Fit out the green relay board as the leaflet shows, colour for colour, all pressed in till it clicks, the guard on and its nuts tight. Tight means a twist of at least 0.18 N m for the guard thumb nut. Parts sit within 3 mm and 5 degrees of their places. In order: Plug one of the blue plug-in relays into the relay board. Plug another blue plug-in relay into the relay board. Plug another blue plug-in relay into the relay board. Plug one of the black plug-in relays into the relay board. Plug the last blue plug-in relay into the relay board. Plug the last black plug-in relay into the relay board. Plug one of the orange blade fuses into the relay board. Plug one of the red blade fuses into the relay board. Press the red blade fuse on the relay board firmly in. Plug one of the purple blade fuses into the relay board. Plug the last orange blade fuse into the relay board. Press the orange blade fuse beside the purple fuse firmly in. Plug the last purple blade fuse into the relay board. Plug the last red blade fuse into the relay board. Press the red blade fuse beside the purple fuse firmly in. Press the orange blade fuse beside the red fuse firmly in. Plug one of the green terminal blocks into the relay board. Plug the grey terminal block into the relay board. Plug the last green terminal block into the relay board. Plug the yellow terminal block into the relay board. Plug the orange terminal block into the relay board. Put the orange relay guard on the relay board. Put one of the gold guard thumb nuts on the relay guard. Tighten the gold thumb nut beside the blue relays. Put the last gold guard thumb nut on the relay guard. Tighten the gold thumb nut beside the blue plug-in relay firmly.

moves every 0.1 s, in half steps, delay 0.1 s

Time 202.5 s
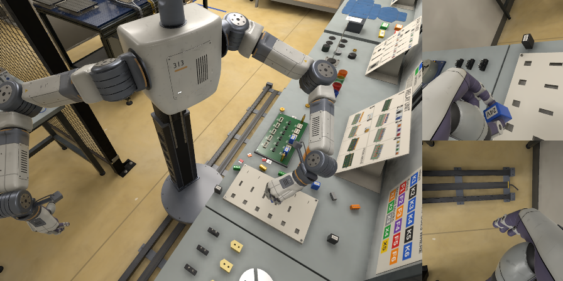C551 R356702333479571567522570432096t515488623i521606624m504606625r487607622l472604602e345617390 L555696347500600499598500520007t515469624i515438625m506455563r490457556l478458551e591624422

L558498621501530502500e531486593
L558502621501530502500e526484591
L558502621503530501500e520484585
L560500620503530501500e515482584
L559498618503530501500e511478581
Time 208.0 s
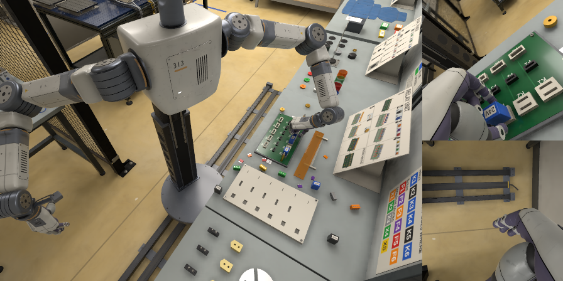C551 R356702333479571567522570432096t515488623i521606624m504606625r487607622l472604602e345617390 L599716436499600501584501446017t516476624i516430626m506457569r490460561l479461555e597617477

L500488500m500500502r500500502l500500502
L500474500m500500502
L499458498r500500502e502472512
L488456491500506500500r500500502l501500502e502478508
L473470481500512500500r500500502e502492499
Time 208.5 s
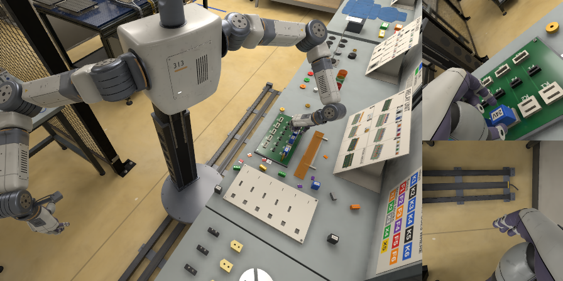C551 R356702333479571567522570432096t515488623i521606624m504606625r487607622l472604602e345617390 L599710435499600501584501446017t515476624i516430626m507457574r490460564l478461557e597615479

L449486462500522500500r500500502l500500502e504506479
L428496444500534500500l500500501e510512456
L411498431500542500500
L404502426500544500500
L401502425500544500500
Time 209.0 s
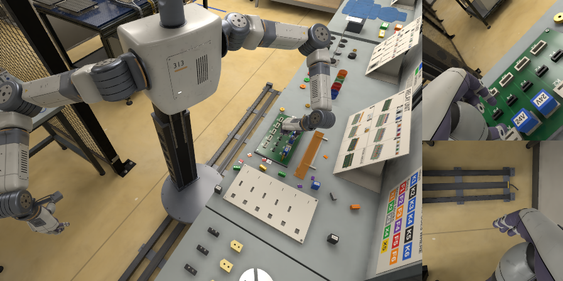C551 R356702333479571567522570432096t515488623i521606624m504606625r487607622l472604602e345617390 L584707423500600500568501427017t515476624i516430626m507457574r490460566l479461559e599616472

L396502425500546500500
L396500425500546500500
L397498427501546502500e484532381
L399498426501546502500e474530375
L398500424498546501500e463530372
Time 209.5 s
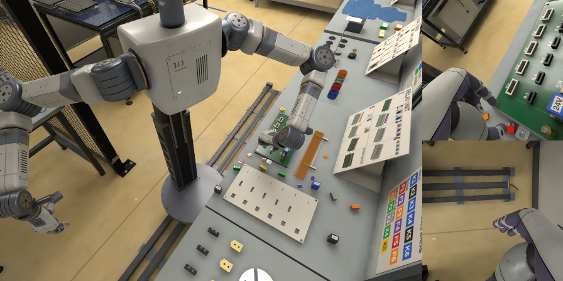C551 R356702333479571567522570433096t515488623i521606624m504606625r487607622l472604602e345617390 L559707405500600501535501406017t515476624i516430626m507457574r490460566l479461560e598625447

L398502424498548501500
L397500422498548501500
L400500423500546500500
L399500426500546500500
L399500426500546500500
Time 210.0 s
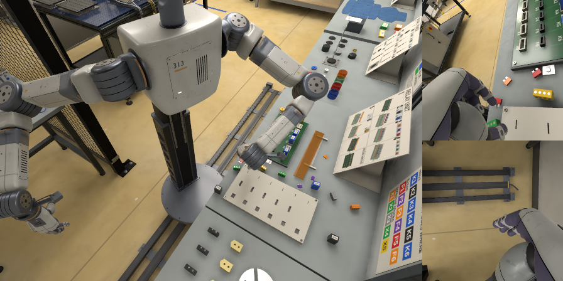C551 R356702333479571567522570433096t515488623i521606624m504606625r487607622l472604602e345617390 L534707386500600501495501400017t515476624i516430626m507457574r490460566l479461560e585632416

L399500426498546501500e402506394
L402500427498544501500
L405498429498544501500e394510424
L419504440500538500500e403530453
L438514454498528501500e421540478
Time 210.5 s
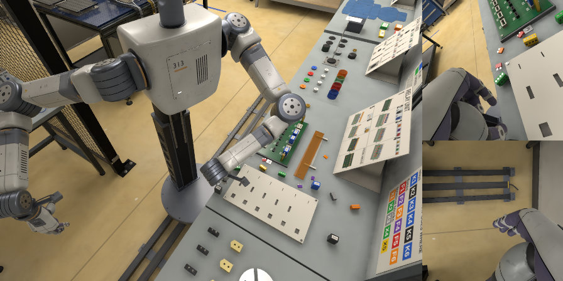C551 R356702333479571567522570433096t515488623i521606624m504606625r487607622l472604602e345617390 L509707368500600501458501409017t515476624i516430626m507457574r490460566l479461560e561635392

L462522473498518501500e447538495
L483522486e470528503
L495516496e488518507
hold
hold
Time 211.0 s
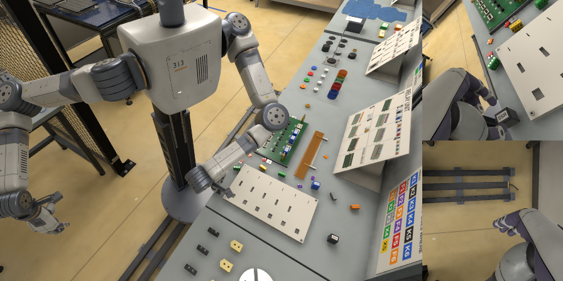C551 R356702333479571567522570432096t515488623i521606624m504606625r487607622l472604602e345617390 L502711363499600501449500414017t515476624i516430626m507457574r490460566l479461560e548642389

hold
L501504502499500498500t500503500i500498500
L501508502
L500518500499498498500t500502500
L499526498e490520510
L499530498e487528514
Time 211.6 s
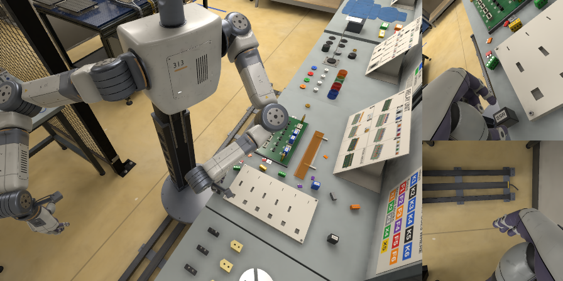C551 R356702333479571567522570432096t515488623i521606624m504606625r487607622l472604602e345617390 L503713363500600500449500414020t515478624i516429626m507457574r490460566l479461560e548643390

L500530500e487526514
L501522502e491516509
L500514500
hold
hold
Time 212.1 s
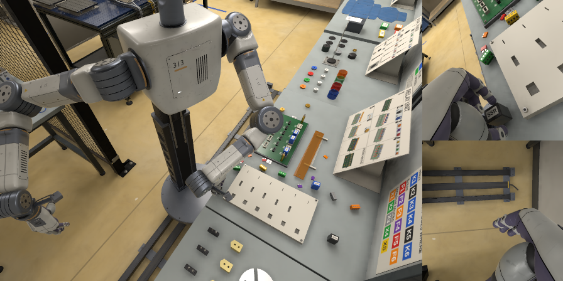C551 R356702333479571567522570432096t515488623i521606624m504606625r487607622l472604602e345617390 L503719363500600500449500414020t515478624i516428626m507457574r490460566l479461560e545648392

hold
Lt500495500i499505500
hold
Lt500495500i500506500
Lt500496500i501506500
Lt500496500i501506500
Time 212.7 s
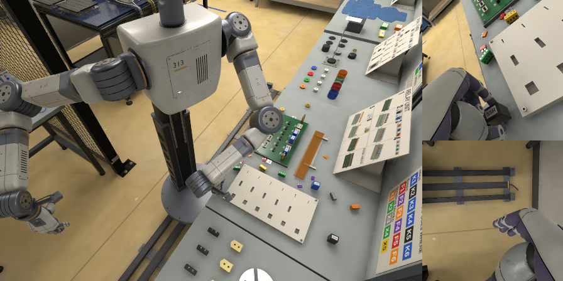C551 R356702333479571567522570432096t515488623i521606624m504606625r487607622l472604602e345617390 L503719363500600500449500414013t515473624i515433626m507457574r490460566l479461560e545648392

Lt500496500i500506500
Lt500499500i500502500
Lt500496499i500506498
Lt501490497i502511496m500500497r500500497l500500498
Lt501486496i502515495l501500497
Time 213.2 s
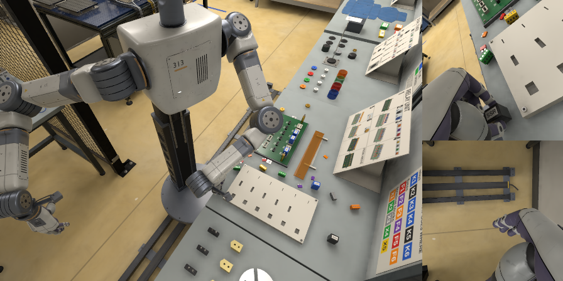C551 R356702333479571567522570432096t515488623i521606624m504606625r487607622l472604602e345617390 L503719363500600500449500414009t515471624i515438626m507457574r490460566l479461560e545648392

Li502513496m500500497r500500497
L500494500t501485496i502514496m500500497r500500497l501499497
L500486500m500500497
L500472500i502514495m500500497r500500497l500500498
L500464500t501486496m500500497r500499497l500500498
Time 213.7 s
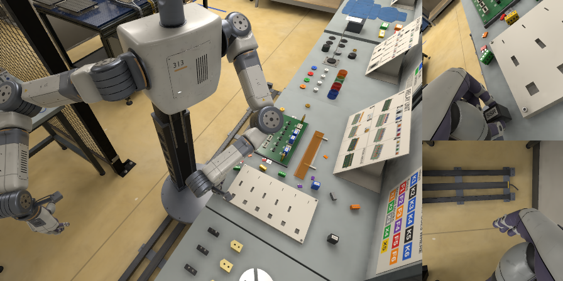C551 R356702333479571567522570432096t515488623i521606624m504606625r487607622l472604602e345617390 L502718363500600500449500414007t515470624i515439626m507457569r490460561l479460555e545648392

L500468500
L500478500m500500497r500499497l500499498
hold
L500496500
Lm500499498r500499499l500499499
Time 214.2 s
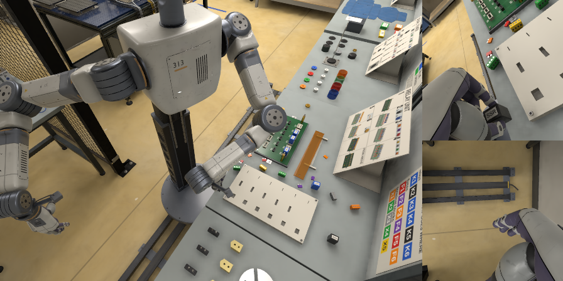C551 R356702333479571567522570432096t515488623i521606624m504606625r487607622l472604602e345617390 L503712363500600500449500414007t515470624i515439625m507456565r490459557l478460552e547646392

hold
hold
L505492504500498500500
L514480508500494500500
L536458523500482500500e553486516
L560444538500470500500e586462523
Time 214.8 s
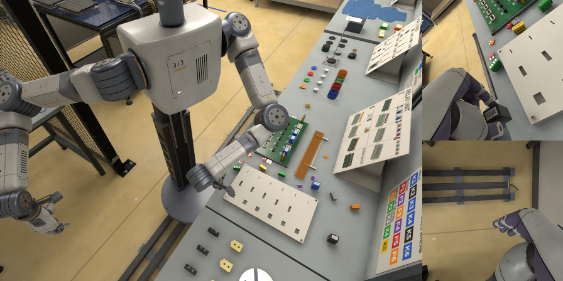C551 R356702333479571567522570433096t515488623i521606624m504606625r487607622l472604602e345617390 L504709364500600500452500412008t515470624i515439625m507455563r490458556l478459551e549645392

L585446553500456500500e616434531
L602460564500448500500e627410543
L611480571503442501500e627402560
L611492576503440501500e614426585
L614498576503440501500e601456611
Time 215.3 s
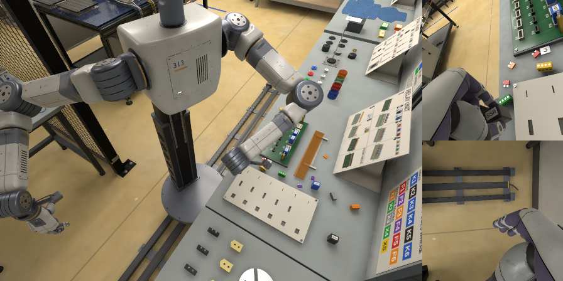C551 R356702333479571567522570433096t515488623i521606624m504606625r487607622l472604602e345617390 L526699378501600499489499401008t515470624i515440625m507455563r490458556l478459551e575629401

L614498576501440502500e590472633
L612500573500442500500e574474637
L611500571500442500500
L611500571500442500500
L609500572500442500500
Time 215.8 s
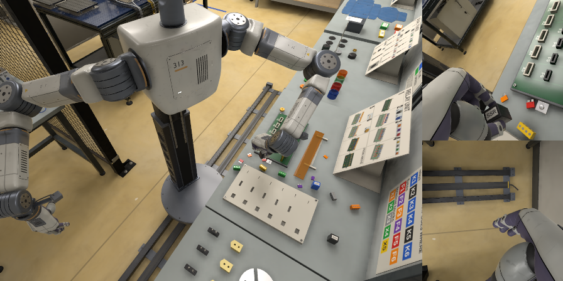C551 R356702333479571567522570432096t515488623i521606624m504606625r487607622l472604602e345617390 L554699397500600500539499408008t515470624i515440625m507455563r490458556l478459551e596621432

L609500572502444499500
L608502570502444499500
L603510566500448500500
L592518559499452498500
L566532541499466498500
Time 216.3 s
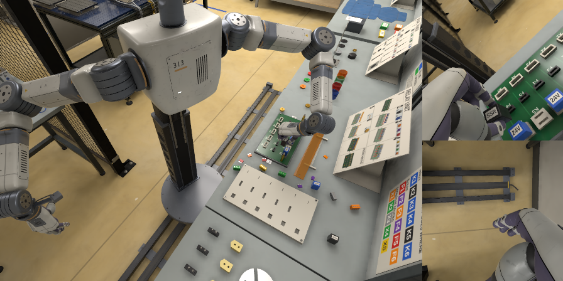C551 R356702333479571567522570432096t515488623i521606624m504606625r487607622l472604602e345617390 L580700414500600500577500436008t515470624i515440625m507455563r490458556l478459551e600615463

L541542525500480500500
L519548510500490500500
L505544502
L500532500
L500518500
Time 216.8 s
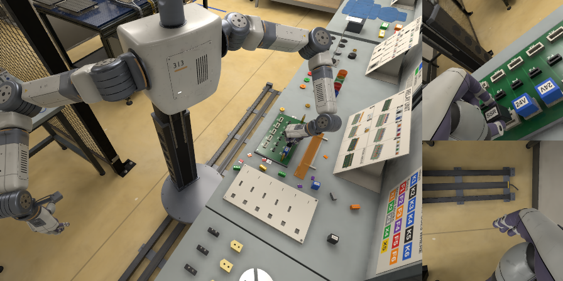C551 R356702333479571567522570432096t515488623i521606624m504606625r487607622l472604602e345617390 L588710418501600500585500447008t515470624i515440625m507455563r490458556l478459551e599617468

hold
hold
hold
L499502498
L499506498
L497508499
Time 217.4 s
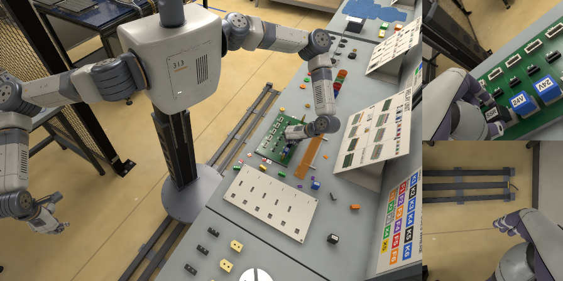C551 R356702333479571567522570433096t515488623i521606624m504606625r487607622l472604602e345617390 L588712418501600500585499447008t515470624i515440625m507455563r490458556l478459551e599619468

L500508500
L500508500
L500508500
hold
hold
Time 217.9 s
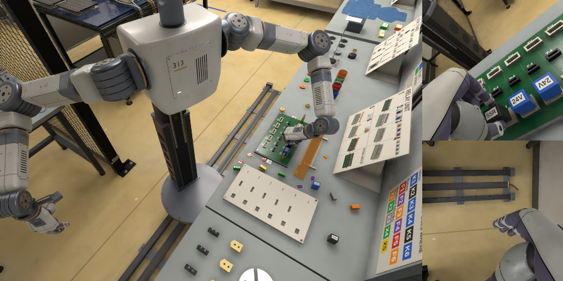C551 R356702333479571567522570432096t515488623i521606624m504606625r487607622l472604602e345617390 L588714418501600500585499447008t515470624i515440625m507455563r490458556l478459551e599619467

hold
L500508500t502478492i504520492
L500512500t503472489i505526489
L500518500i505526488r499499500
L501524502i504527488
L500526500
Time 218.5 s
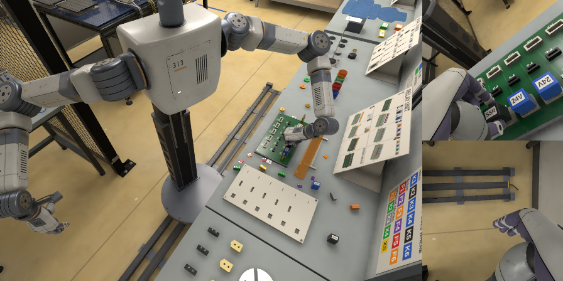C551 R356702333479571567522570432096t515488623i521606624m504606625r487607622l472604602e345617390 L588714418501600500585499447006t515469624i515440625m507455563r490457556l478459551e599620466

L501524502
L500522500
L500520500
L500516500
L500510500
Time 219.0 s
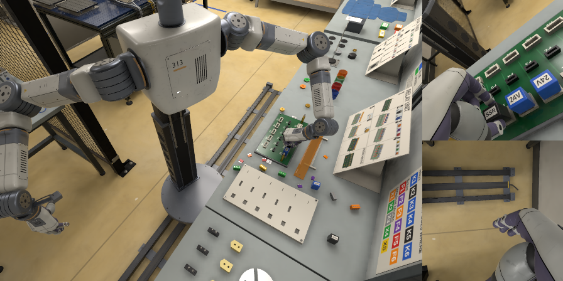C551 R356703334479571567522570432096t515488623i521606624m504606625r487607622l472604602e345617390 L588716418501600500585499447006t516469624i516440625m507456563r490457556l478459551e598621466

L500506500
L500504500e502498495
L500504500e502496495
L500504500
hold
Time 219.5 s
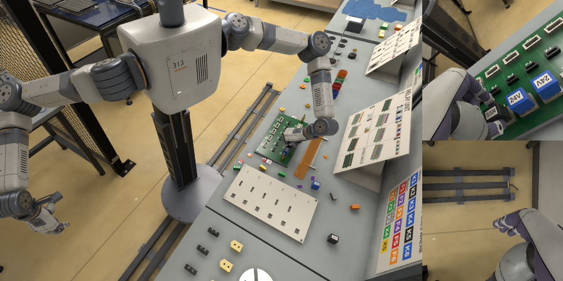C551 R356702333479571567522570432096t515488623i521606624m504606625r487607622l472604602e345617390 L588715418501600500585499447007t515469624i516440625m507456563r490457556l478459551e599620466

hold
Lt501486496i502514495
Lt501500500i500501500
Lt500502500i500498500
Lt500504500i500496500
Lt500506500i500492500m500500502r500501502l500501501
Lt500506500m500503504r500500504l500501504
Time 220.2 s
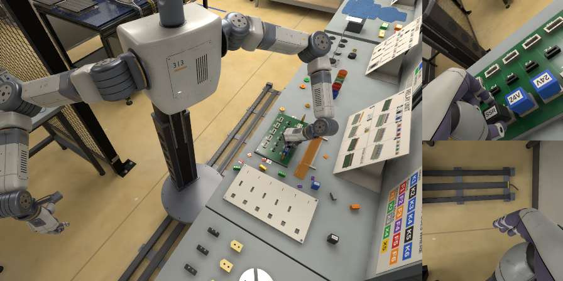C551 R356702333479571567522570432096t515488623i521606624m504606625r487607622l472604602e345617390 L588716418501600500585499447012t515473624i516436626m507456563r490457556l478459551e599620466

Lt500502500m500502507r500501504l500501503
Lm499501507l501501505
L500494500m499499506r501503504
L500486500i500501499l501501504
L500472500r500501503l500500502
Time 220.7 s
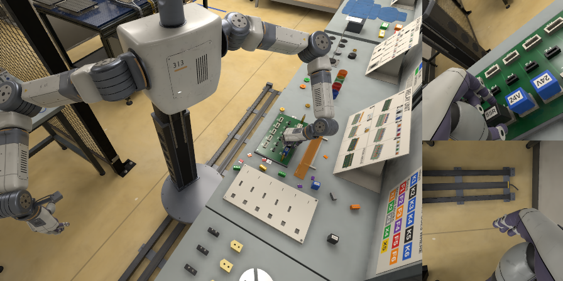C551 R356702333479571567522570432096t515488623i521606624m504606625r487607622l472604602e345617390 L588715418501600500585499447017t515476624i516430626m506457572r490460563l478461557e599620466

L501458497500498500500i499501500m500499501r500500502
L503458489500490500500l500500501
L508472477501478502500r500500502
L516488459501460502500m500500501
L521498443500444500500
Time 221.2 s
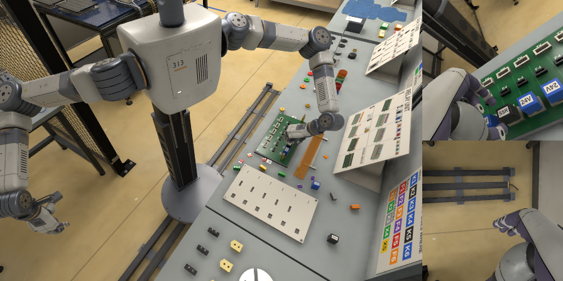C551 R356702333479571567522570432096t515488623i521606624m504606625r487607622l472604602e345617390 L589707415501600500590500456018t516476624i515430626m506457574r490460566l478461560e599617468

L526500431500434500500e501506481
L525502426498430501500e501506481
L526500424498428501500e500506484
L526500424497426499500
L528500423499426498500
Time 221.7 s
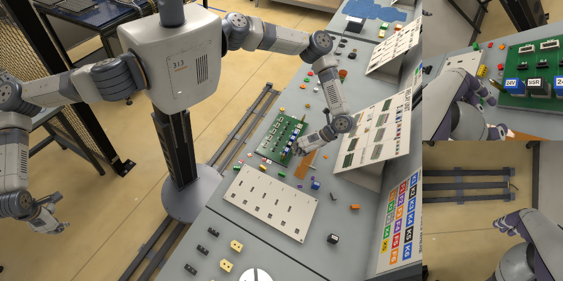C551 R356702333479571567522570432096t515488623i521606624m504606625r487607622l472604602e345617390 L595707398500600501599500512017t516476624i515431626m506457574r490460566l478461560e599619464

L529502424499426498500
L529502424498426501500
L529500424497426499500e501500490
L528498427497428499500
L526498428499430498500
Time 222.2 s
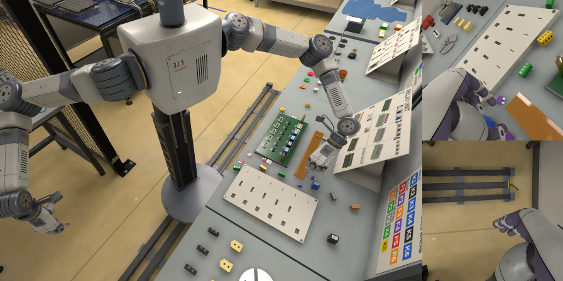C551 R356702333479571567522570432096t515488623i521606624m504606625r487607622l472604602e345617390 L602707380500600500573500568017t516476624i515431626m506457574r490460566l478461560e599621461

L522504437499440498500
L517512452499452498500
L511520471497470499500
L506522485497484499500
L502518495
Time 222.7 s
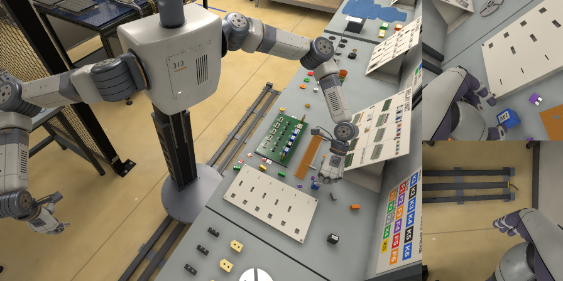C551 R356702333479571567522570433096t515488623i521606624m504606625r487607622l472604602e345617390 L606710368499600500540501592017t516476624i515431626m506457574r490460566l478461560e599621457

hold
hold
hold
L499504503502502499500t499502500i500498500
L499508503
L498516501i500498500
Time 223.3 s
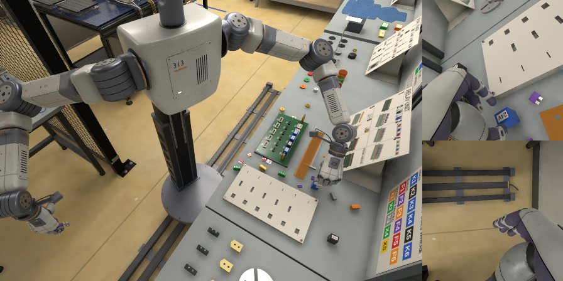C551 R356702333479571567522570432096t515488623i521606624m504606625r487607622l472604602e345617390 L606712367500600500539500592019t515477624i515429626m506457574r490460566l478461560e599623456

L500526500t500501500e498508488
L500530500e497512486
L500528500
L500522500
L500514500
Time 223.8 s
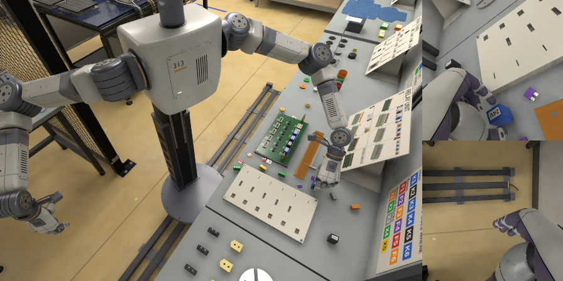C551 R356702333479571567522570433096t515488623i521606624m504606625r487607622l472604602e345617390 L606718368500600500540500592021t515478624i515428626m506457574r490460566l478461560e598625454

hold
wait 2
Lt500496501i500506500
hold
Lt500495500i500506500
Lt500494500i500506500
